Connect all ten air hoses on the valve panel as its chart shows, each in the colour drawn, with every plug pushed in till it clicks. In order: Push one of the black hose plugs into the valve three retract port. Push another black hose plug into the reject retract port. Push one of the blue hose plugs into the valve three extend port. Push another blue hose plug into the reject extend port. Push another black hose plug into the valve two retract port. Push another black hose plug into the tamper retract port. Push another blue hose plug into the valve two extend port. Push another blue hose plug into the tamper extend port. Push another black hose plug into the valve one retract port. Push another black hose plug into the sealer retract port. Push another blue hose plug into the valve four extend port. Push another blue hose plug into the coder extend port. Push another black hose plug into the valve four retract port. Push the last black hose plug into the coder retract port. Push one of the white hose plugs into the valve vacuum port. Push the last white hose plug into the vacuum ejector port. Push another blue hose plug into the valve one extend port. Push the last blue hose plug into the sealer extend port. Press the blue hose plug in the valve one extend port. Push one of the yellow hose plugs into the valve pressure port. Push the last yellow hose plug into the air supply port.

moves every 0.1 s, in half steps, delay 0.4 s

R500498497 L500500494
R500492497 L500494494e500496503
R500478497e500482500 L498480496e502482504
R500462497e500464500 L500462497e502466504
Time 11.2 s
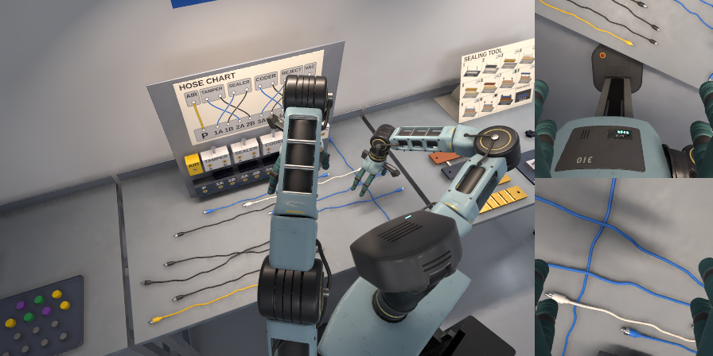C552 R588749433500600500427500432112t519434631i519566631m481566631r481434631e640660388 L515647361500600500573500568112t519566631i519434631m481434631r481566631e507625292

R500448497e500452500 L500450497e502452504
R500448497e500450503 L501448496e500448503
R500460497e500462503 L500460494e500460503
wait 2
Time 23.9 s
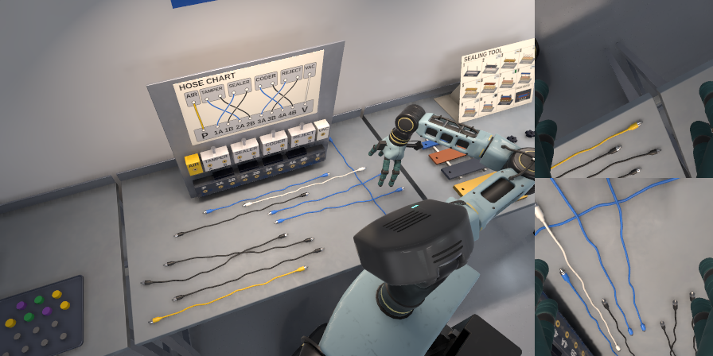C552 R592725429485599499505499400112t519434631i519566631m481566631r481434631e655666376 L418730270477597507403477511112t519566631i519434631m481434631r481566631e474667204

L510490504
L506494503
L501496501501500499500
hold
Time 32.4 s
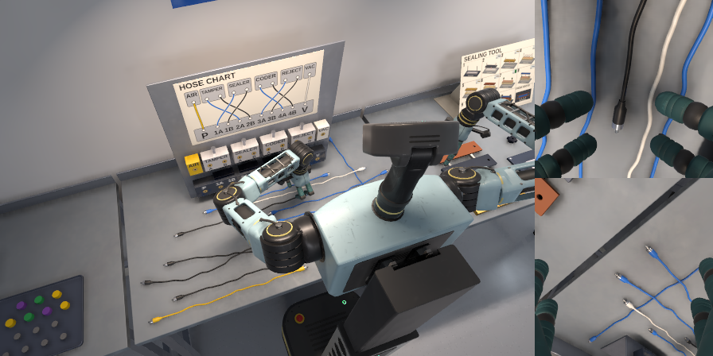C552 R651725450486599505463500407112t519434631i519566631m481566631r481434631e685666375 L523769436499600499453500588038t519527612i519473612m481473612r481527612e469709383

L499542499501506499500t500498500
L498534496
L498522496
hold
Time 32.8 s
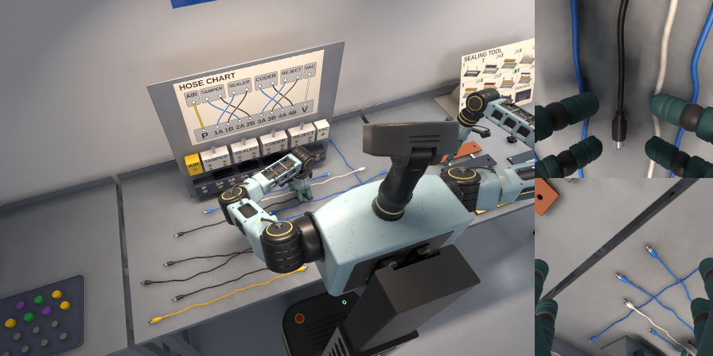C552 R651726450486599505463500407112t519434631i519566631m481566631r481434631e685666375 L524777437498600498463501593031t519524609i519476610m481477609r481524610e473711383

L500510497
hold
hold
hold
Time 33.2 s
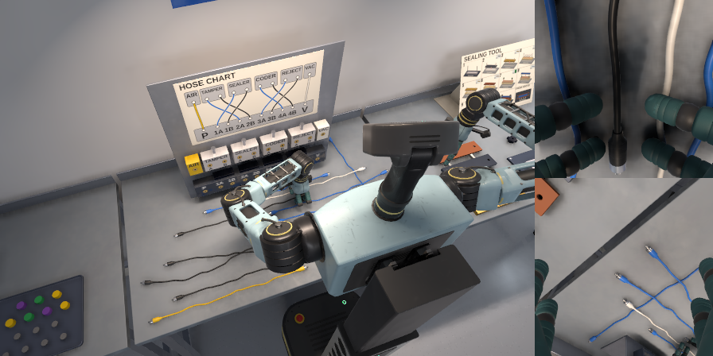C552 R651725450486599505463500407112t519434631i519566631m481566631r481434631e685666375 L524783438498600499467500595026t519521609i519479609m481479609r481521609e474713383

Lt500496501i500505500m500504501r500496501
L500508497
Lt500501501m500504501r500496501
Li500505501m500504501r500496501
Li500505501m500504501r500496501
Li500505500m500504501r500496501
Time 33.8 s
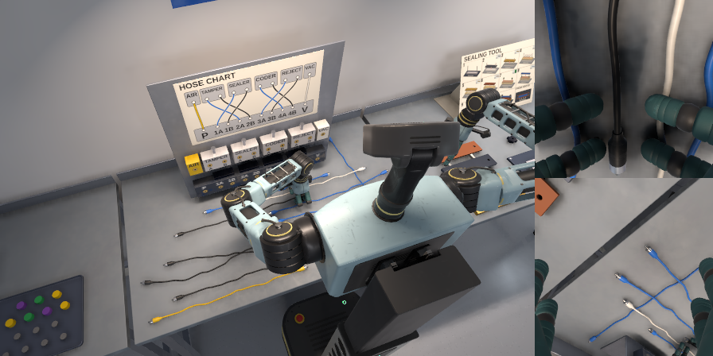C552 R651725450486599505463500407112t519434631i519566631m481566631r481434631e685666375 L524783438498600500467500595026t519521608i519479609m481479608r481520608e474713383

Lt500501501i500505500m500504501r500496501
Li500505500m500499501r500501501
Li500505500
Li500505500
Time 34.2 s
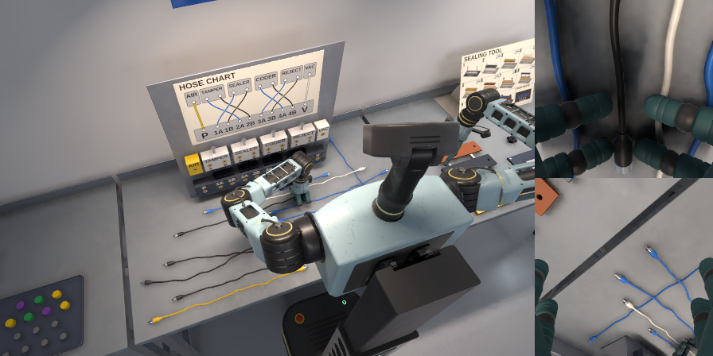C552 R651725450486599505463500407112t519434631i519566631m481566631r481434631e685666375 L524783438498600500467499595018t519520608i519486609m481485608r481514608e474713383

Li500505500
Li500505500r500501501
Li500505500
Lt500500501i500501499m500501500r500499500
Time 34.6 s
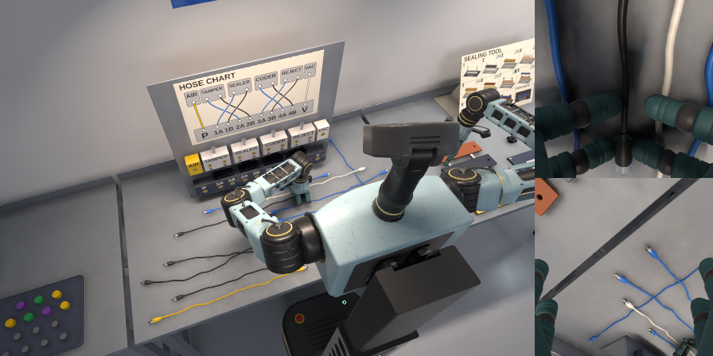C552 R651725450486599505463500407112t519434631i519566631m481566631r481434631e685666375 L524783438498600500467500594012t519520608i519492609m481487608r481513608e474713383

Lt500497499i500504496m500505497r500495497
Lt500494497i500508492m500510494r500490494
Lt500492495i500511490m500512491r500487491
L500504494i500509492m500512492
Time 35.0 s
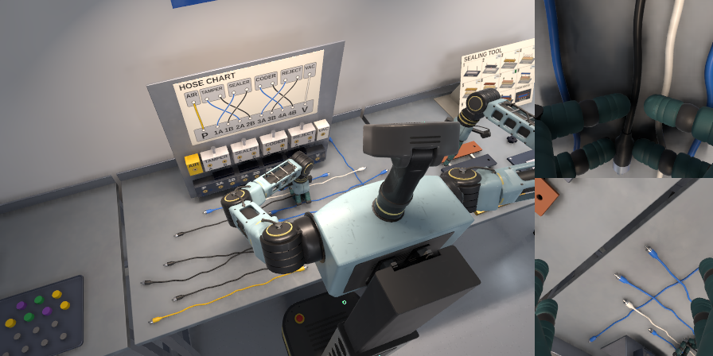C552 R651725450486599505463500407112t519434631i519566631m481566631r481434631e685666375 L524783438498600500467499594007t519520608i519497609m481487608r481514608e474713383

Lt500493496i500508493
Lr500487492
L500490494
L500468494m500512492
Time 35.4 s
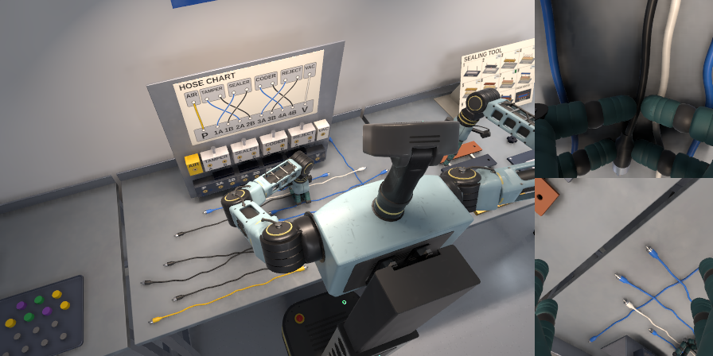C552 R651726450486599505463500407112t519434631i519566631m481566631r481434631e685666375 L524784438498600500467499595001t519518607i519500606m481488607r481512607e474713383

L497446492500486500500i500508493
L495428488500468500500t500493496
L492434479501446499500
L493450472501428499500r500486490
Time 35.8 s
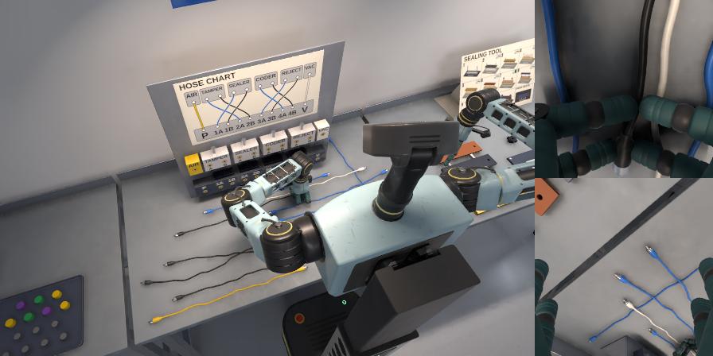C552 R651725450486599505463500407112t519434631i519566631m481566631r481434631e685666375 L524784438498600500467500595000t519517607i519501606m481488607r481512608e474713383

L491468468503414500500
L491478465503408500500i500509492m500512492
L490482467503406500500
L490484467503406500500
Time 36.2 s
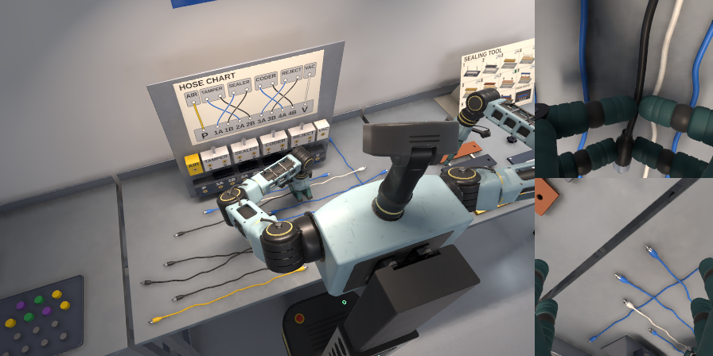C552 R651725450486599505463500407112t519434631i519566631m481566631r481434631e685666375 L524774436498600500455499589000t519516607i519500606m481489607r481513609e471711382

L490484467503404500500
L491484465501404501500
L490484467501404501500
L489484471501406501500e495512482
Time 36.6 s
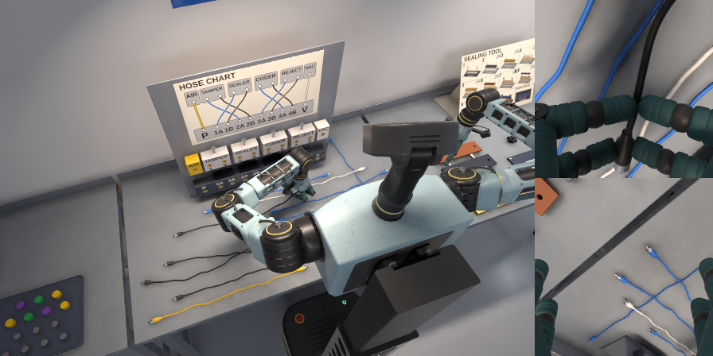C552 R651725450486599505463500407112t519434631i519566631m481566631r481434631e685666375 L523770431499600501419498558000t519516607i519500607m481489607r481513609e468713378

L484488491501410501500
L475492518501416501500
L466500558500438503500
L460506596500462503500
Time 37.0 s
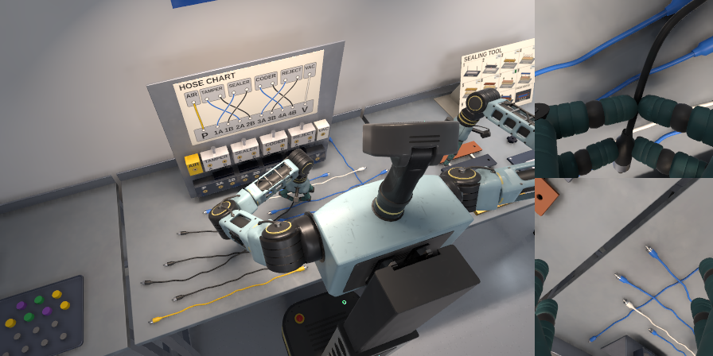C552 R651725450486599505463500407112t519434631i519566631m481566631r481434631e685666375 L521767426498600502400497510000t519516607i519500607m481489607r481513609e466716374

L462508605
L467506594
L478502561
L487500532
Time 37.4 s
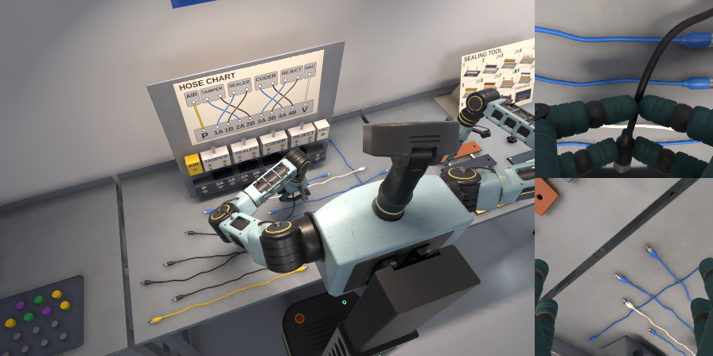C552 R651725450486599505463500407112t519434631i519566631m481566631r481434631e685666375 L518766428496600501407497464000t519516607i519500607m481489607r481513609e466717373

hold
hold
L499498499
hold
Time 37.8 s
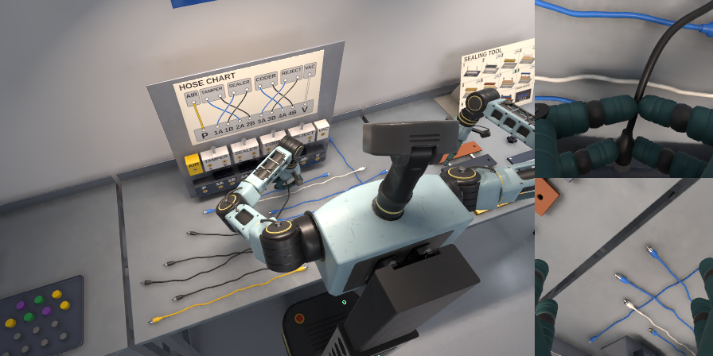C552 R651726450486599505463500407112t519434631i519566631m481566631r481434631e685666375 L513767443495600499410495457000t519516607i519500607m481489607r481513609e472715380

L499498499501500499500m500512492
hold
hold
hold
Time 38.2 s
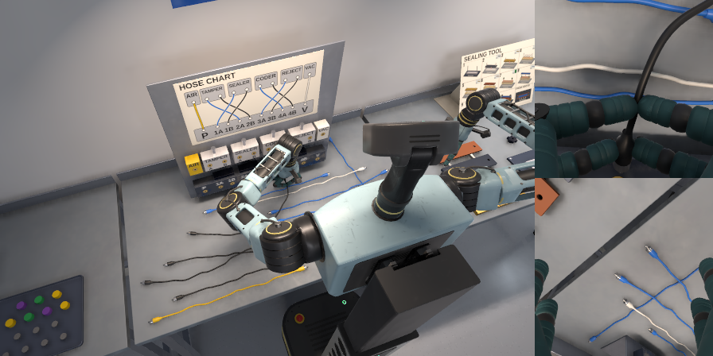C552 R651725450486599505463500407112t519434631i519566631m481566631r481434631e685666375 L512767445495600500410496457000t519516607i519500607m481489607r481513609e472714381

hold
L496498502
L495498509
L492498515
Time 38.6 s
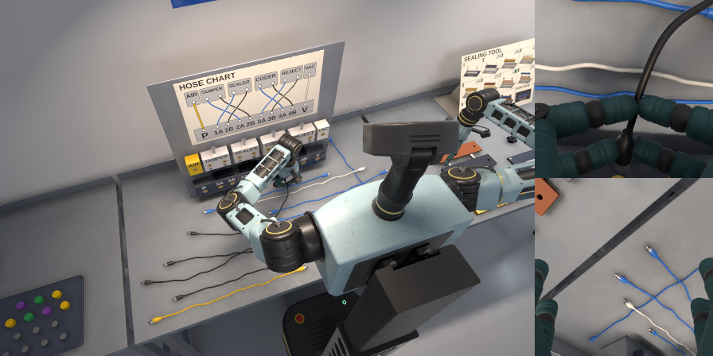C552 R651726450486599505463500407112t519434631i519566631m481566631r481434631e685666375 L512767445496600501410496457000t519516607i519500607m481489607r481513609e472714380

L491498519
L493498520
L493498520
L493498520
L490500523
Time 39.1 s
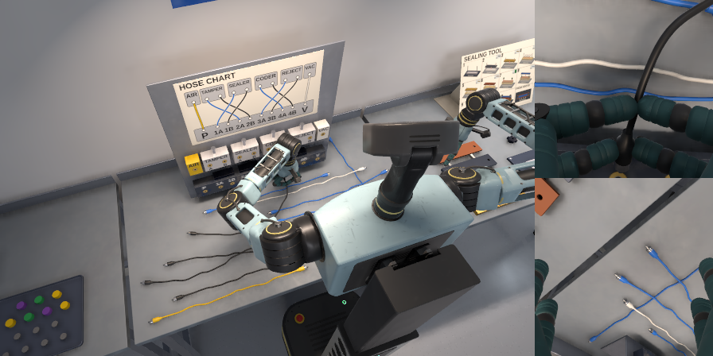C552 R651725450486599505463500407112t519434631i519566631m481566631r481434631e685666375 L512767446496600501410496457000t519515607i519501607m481489607r481513609e472714381

L489500525r500485489
L489500525
Lm500512492
hold
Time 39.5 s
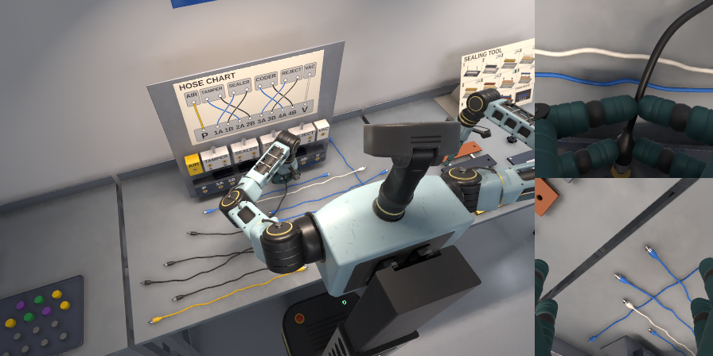C552 R651725450486599505463500407112t519434631i519566631m481566631r481434631e685666375 L511767448496600501410496457000t519515607i519501606m481489607r481513609e474713383

L493502507
L496502502
hold
L496502502
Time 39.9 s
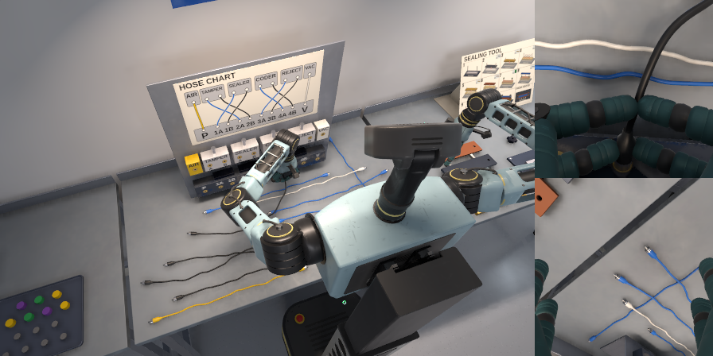C552 R651725449486599506463500407112t519434631i519566631m481566631r481434631e685666375 L510767450495600501410496457000t519515607i519501606m481490607r481513609e475712384

hold
hold
hold
Lt500495497i500507494m500510493r500487490
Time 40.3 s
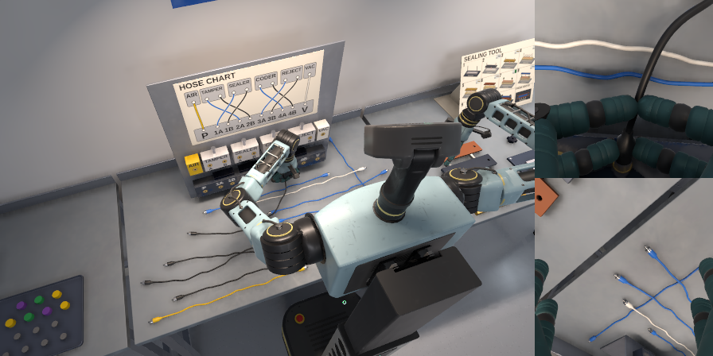C552 R651725449486599505463500407112t519434631i519566631m481566631r481434631e685666375 L511767450495600502410497457000t519515607i519501606m481490607r481513609e474713383

Lt500499500i500496499m500503498r500494495
Lt500503502i500484502m500494501r500504499
Lt500505503i500480503m500491502r500507500
Li500482502m500490502r500507500
Li500490501m500492501
Lt500501500i500496500m500493501r500502500
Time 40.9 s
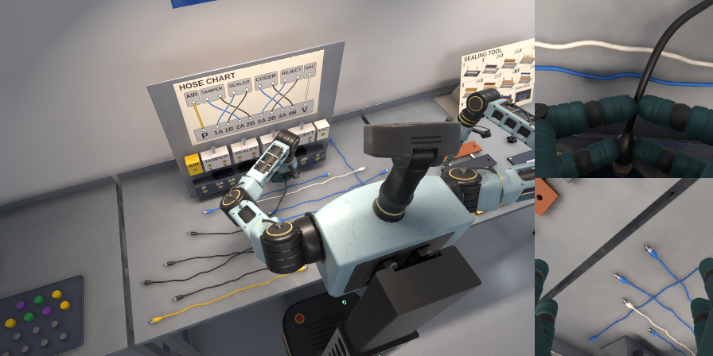C552 R651725450486599505463500407112t519434631i519566631m481566631r481434631e685666375 L511767450495600501410497457000t519515607i519500607m481489607r481513609e474713383

hold
hold
Lm500499500
hold
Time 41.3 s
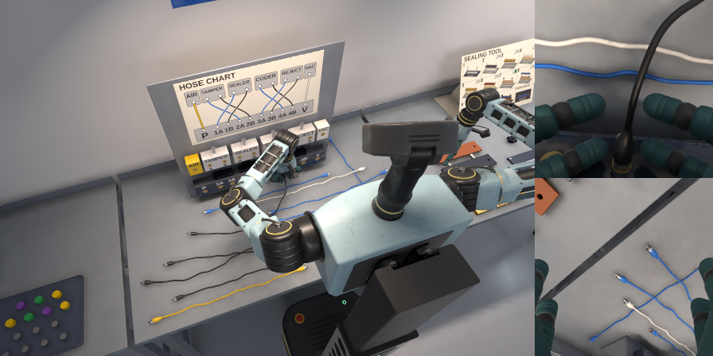C552 R651725450486599505463500407112t519434631i519566631m481566631r481434631e685666375 L510767451496600501410497457024t519520609i519480609m481480609r481520609e474713383

Lm500501500
hold
Lm500502500
L499496499t500505501i500495501m500496501r500505501
L500480494t500508503i500492503m500492503r500508503
L495464488500498500500t500507503m500491504
L470456470500490500500m500492503
L438460449499478499500i500498501m500497501r500502501
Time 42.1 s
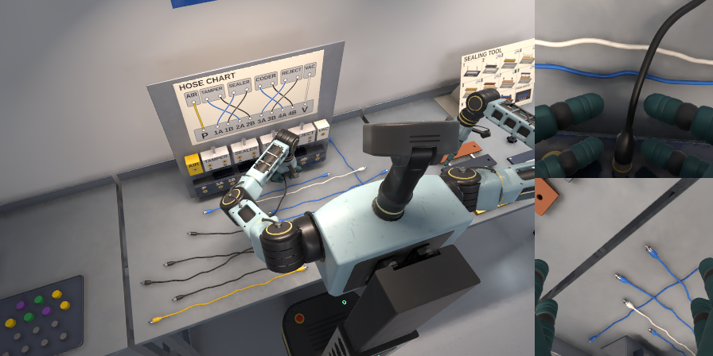C552 R651725450486599505463500407112t519434631i519566631m481566631r481434631e685666375 L510767451496600501410496457025t519520609i519479609m481478609r481521609e474713383

L401480427497466497500m500499500
L375496414498458496500m500501499
L359512408498454496500
L353516406498454496500e410488384
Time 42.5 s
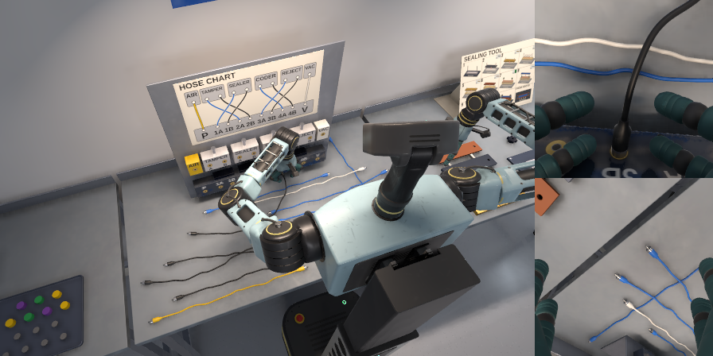C552 R651726450486599505463500407112t519434631i519566631m481566631r481434631e685666375 L509763449495600501410496456039t519528612i519472612m481471613r481528612e472712383

L352518404497452497500e417478383
L352518404497452497500
L352518404499452499500
L352518404500452497500
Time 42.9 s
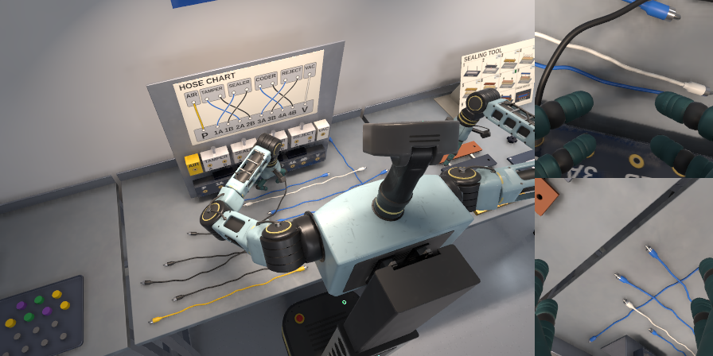C552 R651725450486599505463500407112t519434631i519566631m481566631r481434631e685666375 L495760439497600500419498442040t519528612i519472612m481471613r481528612e459713369

L353516406500452497500
L353516406500452497500
L356516408500454497500
L364516412501456499500
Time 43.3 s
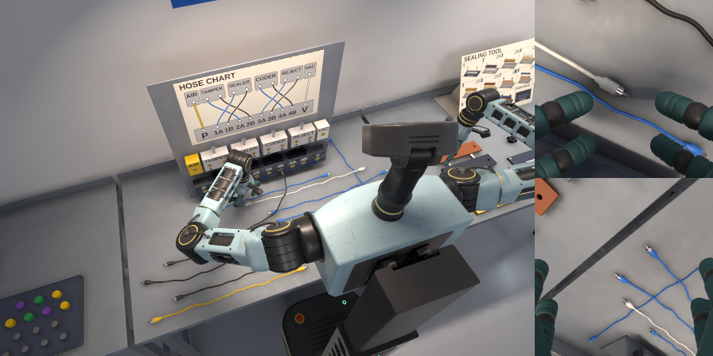C552 R651726450486599505463500407112t519434631i519566631m481566631r481434631e685666375 L472763425499600500437499423040t519528612i519472612m481472612r481528612e446709350

L387512428500464500500
L415508445500472500500
L449502467
L475500483
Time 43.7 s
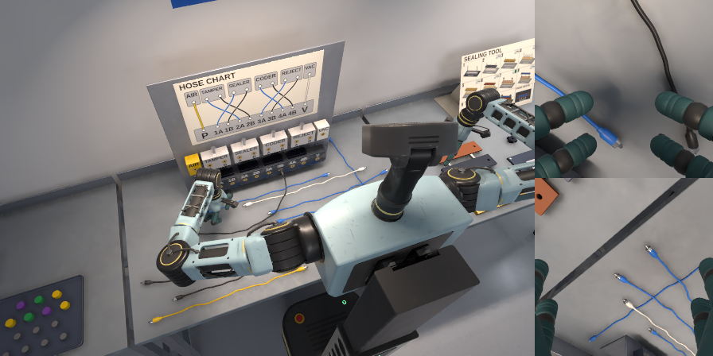C552 R651725450486599505463500407112t519434631i519566631m481566631r481434631e685666375 L446767408501600500462500407040t519528612i519472612m481472612r481528612e440699333

hold
L498500496
hold
hold
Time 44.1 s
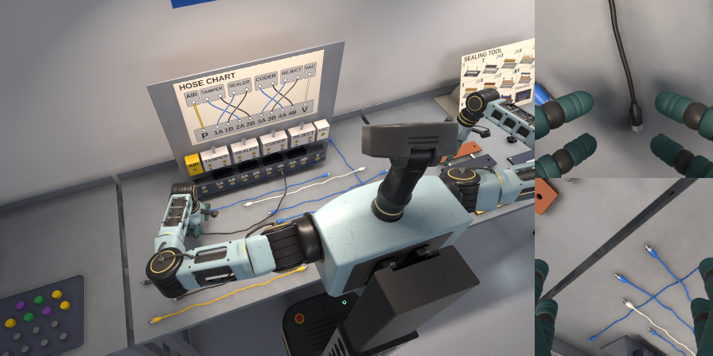C552 R651725450486599505463500407112t519434631i519566631m481566631r481434631e685666375 L431769398502600500479501402040t519528612i519472612m481472612r481528612e439692325

hold
hold
L504500498
hold
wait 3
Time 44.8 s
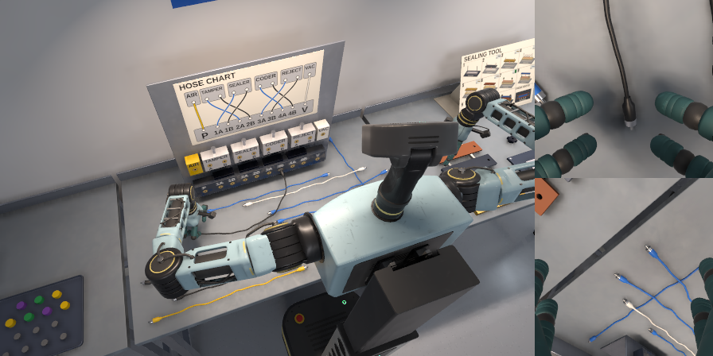C552 R651725450486599505463500407112t519434631i519566631m481566631r481434631e685666375 L430769397502600500480501402040t519528612i519472612m481472612r481528612e439691325

L497520497500488500500t500493497i500503498m500507497r500497498
L497542497500480500500
L496564496500474500500t500498498i500503498m500502498r500497498
L497570494500476500500t500498499i500503498m500502499r500497498
L498556485500478500500m500502499
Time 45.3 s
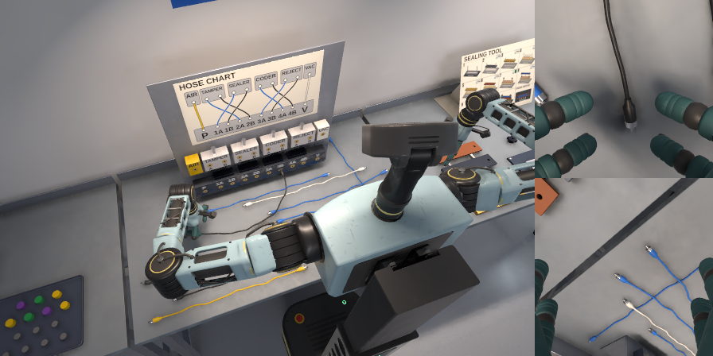C552 R651725450486599505463500407112t519434631i519566631m481566631r481434631e685666375 L430769397502600500480501402040t519528612i519472612m481472612r481528612e439691325

L500538473500480500500i500503499r500497499
L499518462501480501500t500498499i500502499m500503499r500498499
L501510457501480501500t500499500i500502500m500501500r500498500
L500512473500484500500i500502500r500498500
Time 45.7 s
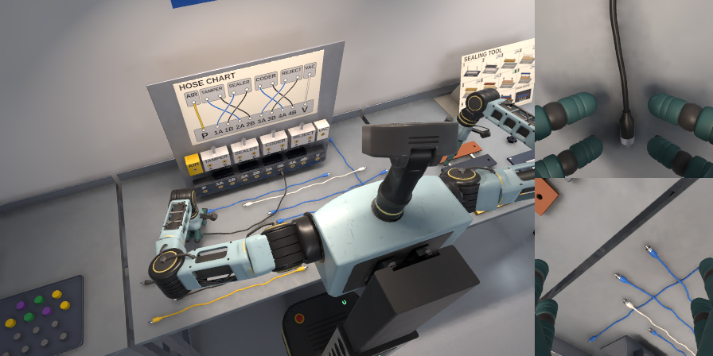C552 R651725450486599505463500407112t519434631i519566631m481566631r481434631e685666375 L430775397502600500489500401032t519523610i519475610m481477610r481525610e439695326

L500518492t500501500
L500518503
L500510506500498500500
L501508501m500499501
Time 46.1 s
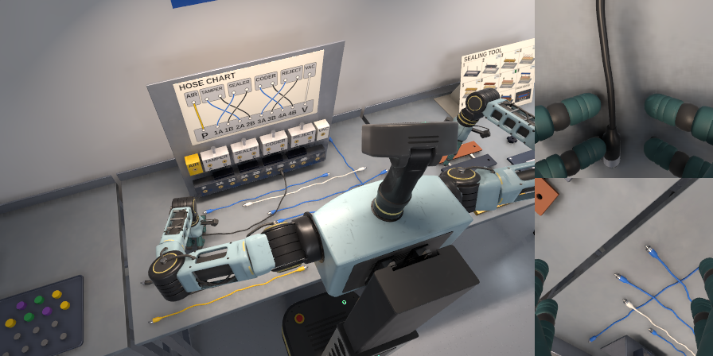C552 R651725450486599505463500407112t519434631i519566631m481566631r481434631e685666375 L429782393502600501502501400027t519520609i519478609m481479609r481522609e439694324

Lm500498501
Lt500500501
Li500499501m500497502r500501502
Lt500496500i500504500m500504501r500496501
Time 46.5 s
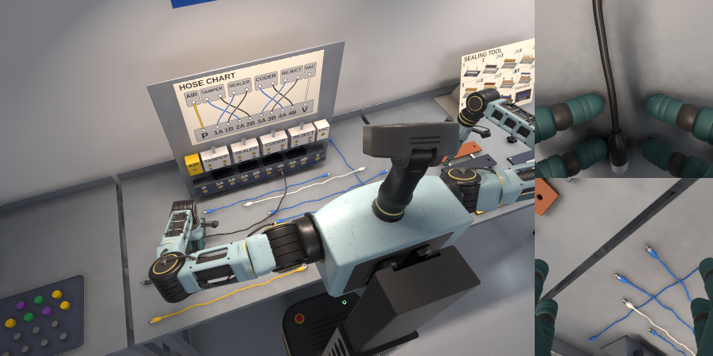C552 R651725450486599505463500407112t519434631i519566631m481566631r481434631e685666375 L429783391502600500507500400026t519521609i519479609m481480608r481521608e440695324

L500506500
Lt500495500i500505500r500496501
Lt500496501i500504501m500504501r500496501
Lt500496501i500504501m500504501r500496501
Lt500496500i500504500m500504501r500496501
Lt500495500i500505500m500499501r500498501
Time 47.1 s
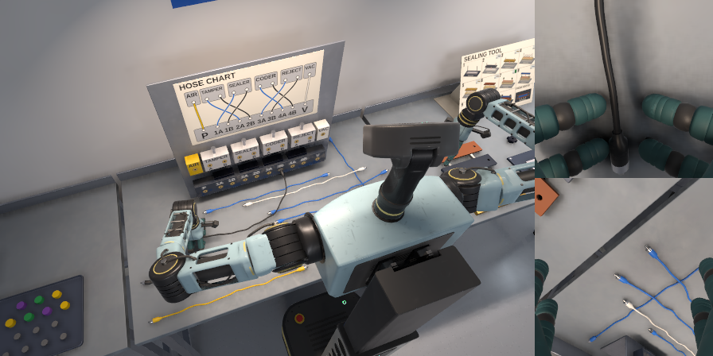C552 R651726450486599505463500407112t519434631i519566631m481566631r481434631e685666375 L429783392502600500507500400020t519518608i519482609m481483608r481518608e440695324

Lt500495500i500505500r500501501
Lt500495501i500505501r500502501
Lt500495500i500505500
Lt500495500i500505500
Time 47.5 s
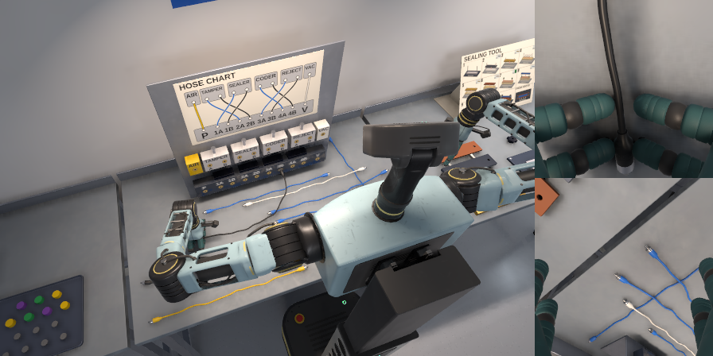C552 R651725450486599505463500407112t519434631i519566631m481566631r481434631e685666375 L429783392502600501507500400010t519513609i519487609m481487608r481514608e440695324

Lt500499499i500502499m500502500r500498500
Lt500496496i500508495m500507496r500493496
Lt500492493i500512490m500512492r500488492
Lt500491493i500513489m500512491r500487491
